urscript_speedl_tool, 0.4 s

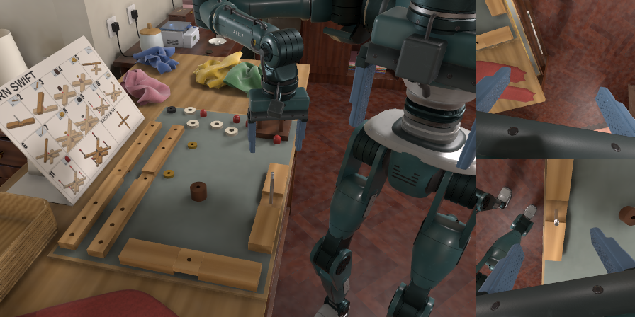R 76 458 668, 0 100 1, -100 0 -8, 86. L 185 229 355, 0 100 0, 74 0 -67, 110. Base. Camera 645, 0 59 80, 100 0 0

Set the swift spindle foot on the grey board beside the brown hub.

speedl(in_tool([-0.001, 0.000, 0.098, 0.00, -0.01, 0.02]), a=5) # right
rq_move(180) # right
speedl(in_tool([0.000, 0.000, 0.000, 0.00, 0.00, 0.00]), a=5) # left
rq_move(0) # left
set_base([0.000, 0.000, 0.000])
